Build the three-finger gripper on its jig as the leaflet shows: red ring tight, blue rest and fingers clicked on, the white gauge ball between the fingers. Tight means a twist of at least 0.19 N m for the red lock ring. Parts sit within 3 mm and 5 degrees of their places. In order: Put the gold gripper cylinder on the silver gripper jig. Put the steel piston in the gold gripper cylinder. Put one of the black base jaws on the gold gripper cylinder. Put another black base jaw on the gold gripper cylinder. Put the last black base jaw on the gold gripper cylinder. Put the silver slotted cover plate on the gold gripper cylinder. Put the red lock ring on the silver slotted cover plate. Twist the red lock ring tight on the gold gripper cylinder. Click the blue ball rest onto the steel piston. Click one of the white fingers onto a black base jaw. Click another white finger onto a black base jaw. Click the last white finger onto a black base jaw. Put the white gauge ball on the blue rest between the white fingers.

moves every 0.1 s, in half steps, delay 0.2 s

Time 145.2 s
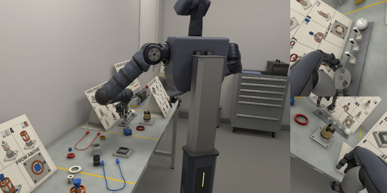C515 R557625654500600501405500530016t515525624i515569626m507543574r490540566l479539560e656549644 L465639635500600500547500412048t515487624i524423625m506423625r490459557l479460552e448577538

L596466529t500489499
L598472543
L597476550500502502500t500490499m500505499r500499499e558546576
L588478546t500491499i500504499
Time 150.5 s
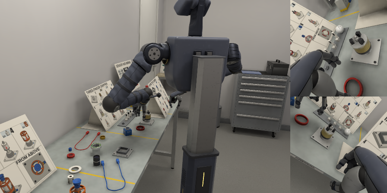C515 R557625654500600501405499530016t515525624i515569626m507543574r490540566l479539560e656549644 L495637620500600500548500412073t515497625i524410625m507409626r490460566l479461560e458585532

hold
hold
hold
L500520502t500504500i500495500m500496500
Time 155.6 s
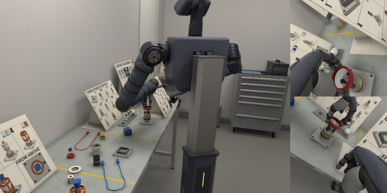C515 R557625654500600501405500530016t515525624i515569626m507543574r490540566l479539560e656549644 L506625649500600500548500412054t515488624i524419626m506420625r490458556l478458551e472594563

L500528500
L501524498
L502520500
L500516500
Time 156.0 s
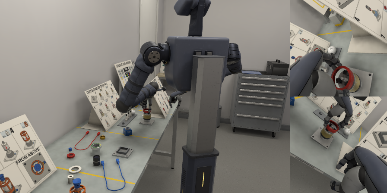C515 R557625654500600501405499530016t515525624i515569626m507543574r490540566l479539560e656549644 L506632649500600501548501412054t515488624i524419626m506420625r490458556l478458551e472595561

L500514500
L500508500
hold
hold
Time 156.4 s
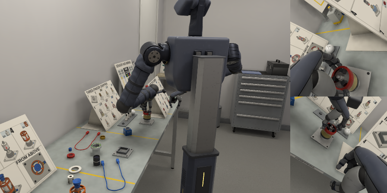C515 R557625654500600501405499530016t515525624i515569626m507543574r490540566l479539560e656549644 L507635649501600501548501412054t515489624i524419626m506420625r490458556l478458551e473595560

L500502502498542500500
L500502502498586500500e409446498
L500500500500604500500
L500500498500604500500
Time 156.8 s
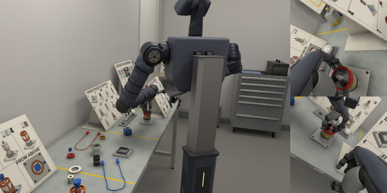C515 R557625654500600501405499530016t515525624i515569626m507543574r490540566l479539560e656549644 L507636649500600500528500404054t514489624i524420625m506420625r490458556l478458551e464590559

L500502498500600498500t501487499r500499500
L500502498500594498500
L500500498500588498500
L498502500498582499500e473444556
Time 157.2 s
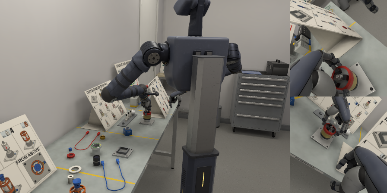C515 R557625654500600501405500531016t515525624i515569626m507543574r490540566l479539560e656549644 L507636649499600500463500407054t515489624i524419625m506420625r490458556l478458551e450578563

L498502500498582499500
L498500500500584498500
L500500498500590500500t499489499i500507499m500506499
L500502498500596500500
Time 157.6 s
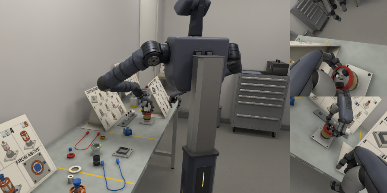C515 R557625654500600501405500530016t515525624i515569626m507543574r490540566l479539560e656549644 L507636649500600500415499447053t516488624i524419626m506420625r490457556l478458551e444567575

L500502500498602500500
L498500500498604500500
L498500500498602500500
L498500500498570500500
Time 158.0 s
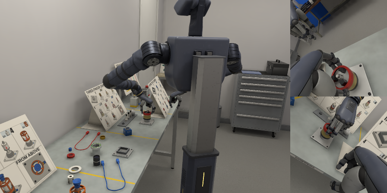C515 R557625654500600501405499530016t515525624i515569626m507543574r490540566l479539560e656549644 L507636649500600500401500514053t515488624i524419625m506419625r490457556l478458551e451567588

hold
L498500499500506502500
hold
L498500500500500500500t500492500i499505500m500505500
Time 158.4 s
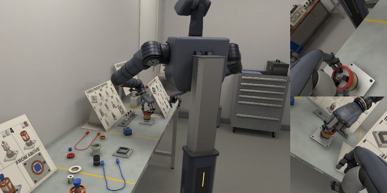C515 R557625654500600501405499530016t515525624i515569626m507543574r490540566l479539560e656549644 L507636649500600500420500560053t515488624i525419625m506419625r490457556l478458551e460566599

L498500500500498500500t501497500i500502500m500502500
L498502500500494500500t501500500i500499500m500499500
L498502500500492500500t501502500i500498500m500498500
L500502500500490500500t500503500i500497500m500497500
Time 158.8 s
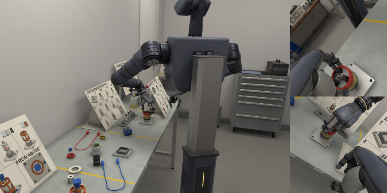C515 R557625654500600501405499530016t515525624i515569626m507543574r490540566l479539560e656549644 L507636649500600500420500560054t514488624i524418625m506419626r490457556l478458551e460566599

L500502500500460500500t500505500i500497500m500497500e475500473
L500500500500424502500t500507500i500494500m500494500r500502503l500502502
L500500498500404502500t500505500i499496500r500503504l501502503
L500500498502398500500r500502507l501502506
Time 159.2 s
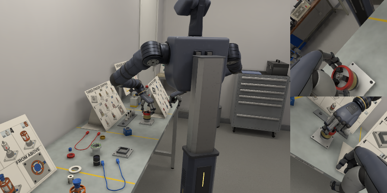C515 R557625654500600501405499530016t515525624i515569626m507543574r490540566l479539560e656549644 L507636650500600500412500548060t515491624i525415625m506416626r490457556l478458551e457566596

L500498498501400498500
L501498498501404498500r500500504l500501503
L502498500502410500500r500500502l500500502
L502498501502418500500r500500502l500500502
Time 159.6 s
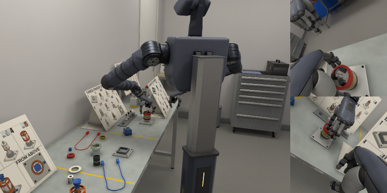C515 R557625654500600501405499530016t515525624i515569626m507543574r490540566l479539560e656549644 L507636649499600499403499477069t515495624i524411625m506411626r490460563l479461557e447567580

L502498501502422500500r500500502e507530453
L504500499500418500500
L504500499500414500500
L500500500502408501500
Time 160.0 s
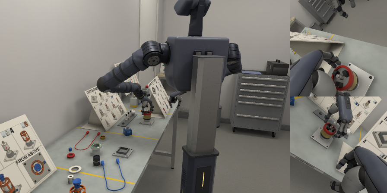C515 R557625654500600501405500530016t515525624i515569626m507543574r490540566l479539560e656549644 L507636649500600499440499420070t515496624i524411625m506411626r490460566l479461559e446573567

L500500500502402501500
L500500500500398502500
L500500502500396502500
L500500500500396502500e606560519
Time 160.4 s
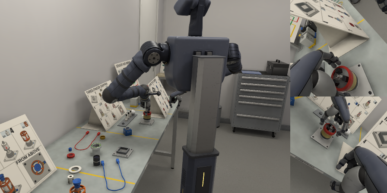C515 R557625654500600501405500530016t515525624i515569626m507543574r490540566l479539560e656549644 L507636649501600500496500400070t515496624i524411625m506411626r490460566l479461559e455584561

L502500500498398500500
L502500500498398500500
L504502499497400503500e611524548
L503502497497428503500
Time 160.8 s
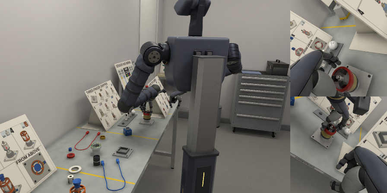C515 R557625654500600501405500530016t515525624i515569626m507543574r490540566l479539560e656549644 L507636650501600501567500425070t515496624i524411625m506411626r490460566l479461559e477597563

L504500499499468502500
L500500498
hold
hold
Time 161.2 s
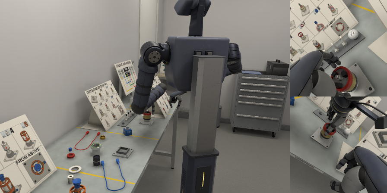C515 R557625654500600501405499530016t515525624i515569626m507543574r490540566l479539560e656549644 L507636650500600501595500468070t515496624i524411625m506411626r490460566l479461559e494600570

hold
L502500500498502500500t500494500i500505500m500506500
L502500500500504500500t500490500m500510500
L500500500500506500500t500496500i500505500m500505500
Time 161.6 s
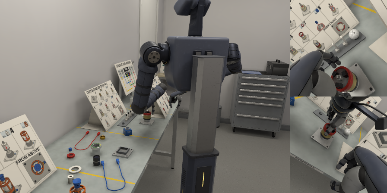C515 R557625654500600501405500530016t515525624i515569626m507543574r490540566l479539560e656549644 L507636649500600501595500468070t515496624i524411625m506411626r490460566l479461559e494600570

L500500498500508498500t500496500i500505500m500505500
L500500500500510498500t501500500i500501500m500501500
L500500500500516500500t500494500i500502500m500504499r500500499
L500500500500548500500t500489499i500504500m500506499r500500497l500500497
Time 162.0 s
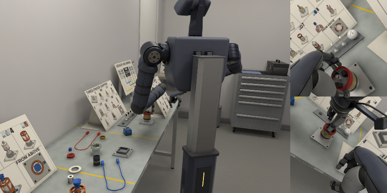C515 R557625654500600501405499530016t515525624i515569626m507543574r490540566l479539560e656549644 L507636649500600500593500464057t515490625i524417625m506417626r490460566l479461559e493600570

L498500500500582500500t500485499i499506500m500508499l501500497e411480465
L498500499500598500500m500507499r500500497
L498500499500600500500t499485498i500506499m500509498r500500497l501499498
L498500500500600498500l501500498e389444478
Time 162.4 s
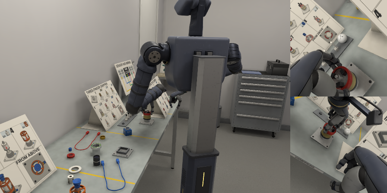C515 R557625654500600501405499530016t515525624i515569626m507543574r490540566l479539560e656549644 L507636649500600500569500428053t516488625i523419625m506419626r490460563l479461557e477596563

L498500500500602498500r500500497l500500498
L498500500501602498500t498486499i499504500m500507499r500500497l500500498
L498500500501600498500t498487499l500500498
L496500501500594498500r500499497l500499498
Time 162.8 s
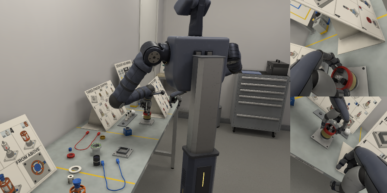C515 R557625654500600501405499530016t515525624i515569626m507543574r490540566l479539560e656549644 L507636649499600499511499401053t516488624i524420625m506420625r490460561l479461555e460587561

L496500501500588498500t498488499
L497500503500582498500i500504500l500499499
L497500503500578498500r499499499l500499499e479448555
L495500503500578498500
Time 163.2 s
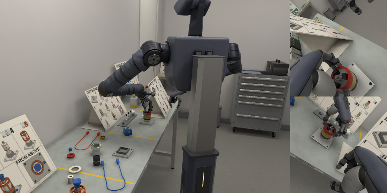C515 R557625654500600501405499531016t515525624i515569626m507543574r490540566l479539560e656549644 L507636649499600500437499422053t516488625i523420625m506419625r491459557l479460552e444569570

L497500503500582500500
L497500503500586500500r500498499
L497500503500592498500
L499500504500598498500
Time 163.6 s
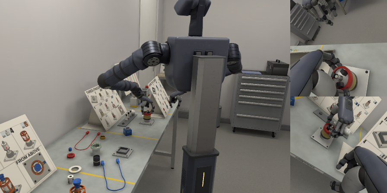C515 R557625654500600501405499530016t515525624i515569626m507543574r490540566l479539560e656549644 L507636649499600500407499463053t516488625i524419625m506419625r490458557l478459551e444565579

L499500504500600500500
L499500504498600500500
L499500504498572500500
L501498504500532500500
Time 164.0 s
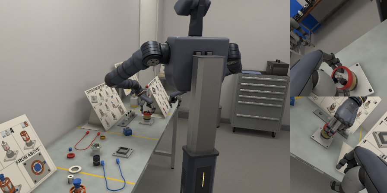C515 R557625654500600501405500530016t515525624i515569626m507543574r490540566l479539560e656549644 L507636649500600500405500532053t516488625i524419626m506419626r490457556l478459551e453565592

Lt496489499
hold
Lt497490499m501507499
L501500504t500496500i500502500m500503500
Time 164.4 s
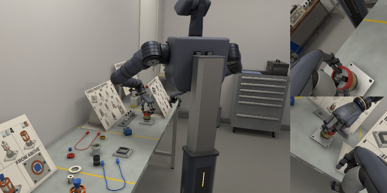C515 R557625654500600501405499530016t515525624i515569626m507543574r490540566l479539560e656549644 L507636649501600500420500560053t516488625i524419626m506419626r490457556l478459551e459565599

L501502504500496502500t501500500i500499500m499500500
L500502502500494502500t501502500i500498500m499499500
L500500502500490500500t500503500i500497500m500497500
L500500502500464500500t500504500i500496500m500496500e478498477
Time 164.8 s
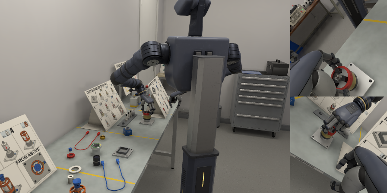C515 R557625654500600501405499530016t515525624i515569626m507543574r490540566l479539560e656549644 L507636649500600500419500559055t516489625i524418626m506418626r490457556l478459551e459565599

L500502500500428500500t500506500i500494500m500493500r500501502l500501502
L499500496500404500500m500495500r500502506l500502505
L499500496500398500500r500501504l500501504
L498498499502402500500r500502506e453494429
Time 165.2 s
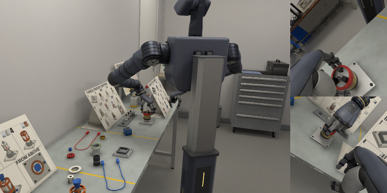C515 R557625654500600501405499531016t515525624i515569626m507543574r490540566l479539560e656549644 L507636650500600500406500535064t516492625i524414626m506413626r490457556l478459551e454565594

L500498500501408498500r500501505l501500502
L502500500501412498500e478504444
L502500500500418500500l500500502
L502498500500424500500r500500501l500500502
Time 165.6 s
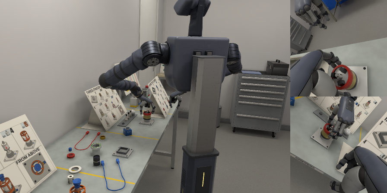C515 R557625654500600501405500530016t515525624i515569626m507543574r490540566l479539560e656549644 L506636649500600500407499464069t516496625i524411626m506411626r490460563l478460556e444565579

L504500499502424500500
L501502498502418501500
L500500500502412501500l500500501
L500498502500406500500i499500500
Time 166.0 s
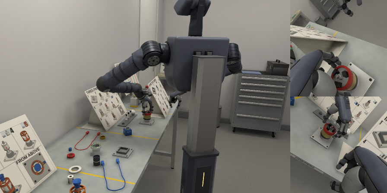C515 R557625654500600501405499530016t515525624i515569626m507543574r490540566l479539560e656549644 L507636649500600499443500418070t516496625i524411626m506411626r490460566l478460558e444569569

L500500502500400500500
L500500500500398502500l501501501
L502500500499398502500
L502502500499396502500
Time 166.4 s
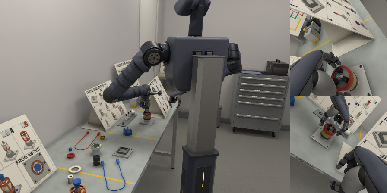C515 R557625654500600501405500530016t515525624i515569626m507543574r490540566l479539560e656549644 L507636649501600500518500402070t516496625i523411626m506410626r490460566l478460559e461588562

L502502500499396502500e612546536
L502500500499398502500
L501500498499414502500
L503500497497452503500
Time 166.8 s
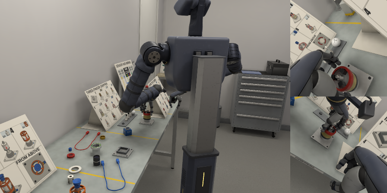C515 R557625654500600501405500530016t515525624i515569626m507543574r490540566l479539560e656549644 L507636649501600501575500434070t516496625i523411626m506410626r490460566l479461560e479597566

hold
hold
hold
hold
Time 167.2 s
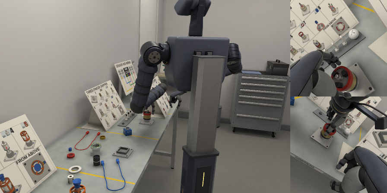C515 R557625654500600501405499530016t515525624i515569626m507543574r490540566l479539560e656549644 L507636649500600500595500468070t516496625i523411626m506410626r490460566l479461560e492599571

L500500500500502500500t499494500i500506500m500507500
L500500500500506500500t499500500i501500500m500501500
L500502500500506500500t500495500i500502500m500503499r500500499l500499499
L500500498500506498500t500498500i500502500m500504500r500500501
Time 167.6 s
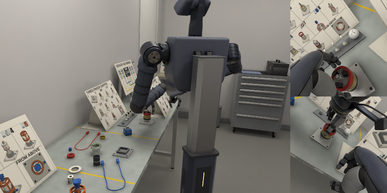C515 R557625654500600501405499530016t515525624i515569626m507543574r490540566l479539560e656549644 L507636649500600500595500468068t515495625i523412626m506412626r490460566l479461560e491599571

L500500498500508498500t500497500i500504500m500505500
L500500500500516500500t500497500i500504500m500505500r500500501
L500500502500548500500t500496500i500504500m500504500l500501501e446490481
L500500500500582500500i500504500
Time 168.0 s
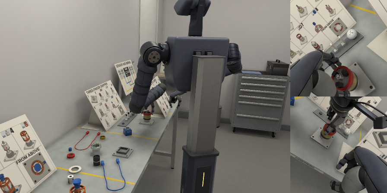C515 R557625654500600501405499530016t515525624i515569626m507543574r490540566l479539560e656549644 L507636649500600500593500463059t515491625i524416626m506417626r490460566l479460559e490599570

L498500499500598500500t500501500i500500499m500501500
L498500499500600498500t500495500i500502500m501503499r500500499l500500499e391452468
L500500500500602498500t499488499i500504500m500505499r500500497l501500497
L502498500501602498500t500485499i499507500m500507499
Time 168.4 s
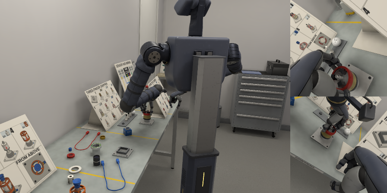C515 R557625654500600501405499530016t515525624i515569626m507543574r490540566l479539560e656549644 L507636649499600500562500422056t516490625i524419625m506419626r490460566l479461560e474595565

L502498500501600498500m500506499r500500497l501499497
L502500500500600498500t500485498i499509499m500509498r500500497l501500497
L502500500500596498500i500509499r500500497e435420537
L502500500499590496500t501486498m500508498r500500497l500500498
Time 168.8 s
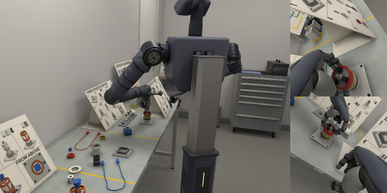C515 R557625654500600501405499530016t515525624i515569626m507543574r490540566l479539560e656549644 L507636649499600500492500400053t515488625i523419626m506420626r490460564l479461557e454582562

L500500498500584498500t502487499i500508500r500500497l500500498e464430554
L500498498500578498500t502488499i500507500m500507499l500500498
L498498499498576499500t501489499m501506499r500499497l500499498
L500500498498580499500
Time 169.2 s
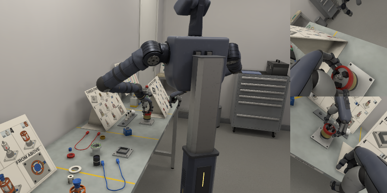C515 R557625654500600501405500531016t515525624i515569626m507543574r490540566l479539560e656549644 L507636649499600500431500428053t514488624i524419625m506420625r491460560l479461554e443566572

L500500498500586498500t500490499i499507499
L500500498500592500500m500506499r499499499l500499499
L500500498500596500500
L500500500498600500500t501490499r499499499l500499499
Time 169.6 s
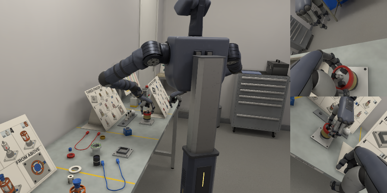C515 R557625654500600501405499531016t515525624i515569626m507543574r490540566l479539560e656549644 L507636649500600500402500479053t515488624i524419626m506420625r491459557l479460552e445563583

L500498500498600500500r500499499
L498498500500570500500
L498498500500530500500
L498498499
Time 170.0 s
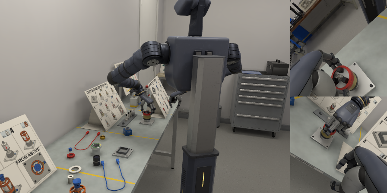C515 R557625654500600501405500530016t515525624i515569626m507543574r490540566l479539560e656549644 L507636649501600500413500549053t515488624i523419625m506420625r490458556l478459551e457563598

hold
L498498500500500502500
Lt501491499i500505499m500505499r500499500
L500500500500498502500t500497500i500502500m500502500
